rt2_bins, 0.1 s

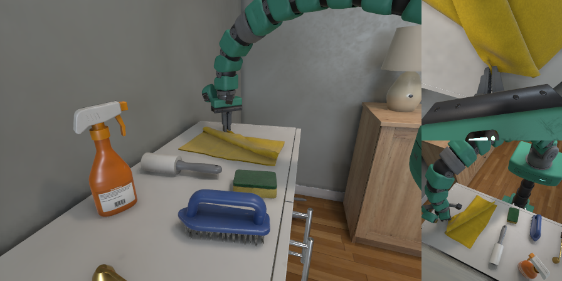R 625 -368 20, 1 -1 -100, 78 63 0, 5. Camera 354 418 302, 37 -85 -37, -92 -38 -5

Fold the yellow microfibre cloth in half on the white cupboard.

0 130 133 138 125 123 138 255
